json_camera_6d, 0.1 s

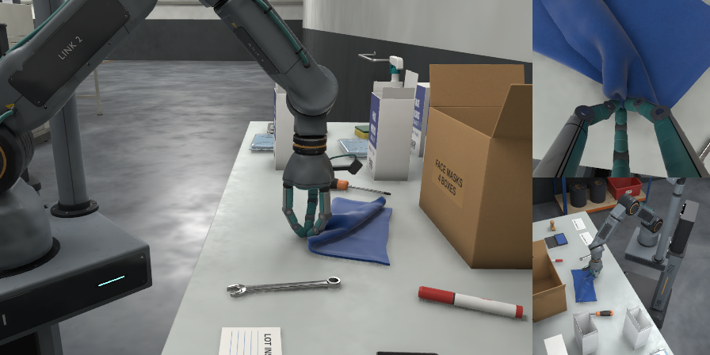R 77 95 898, 0 95 31, -32 29 -90, 5, tips 0 -10 148, 11 8 147, -8 4 149. Camera 380, 0 -95 -30
{"arm": {"position": [0.077, 0.095, 0.898], "rotation": [0.948, 0.100, -0.302, -0.318, 0.291, -0.902], "gripper": 0.005, "thumb": [0.000, -0.010, 0.148], "index": [0.011, 0.008, 0.147], "middle": [-0.008, 0.004, 0.149]}}

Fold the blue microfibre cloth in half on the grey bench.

{"arm": {"position": [0.077, 0.098, 0.898], "rotation": [0.948, 0.102, -0.300, -0.317, 0.290, -0.903], "gripper": 0.000, "thumb": [0.000, -0.003, 0.144], "index": [0.003, 0.002, 0.144], "middle": [0.002, -0.001, 0.144]}}
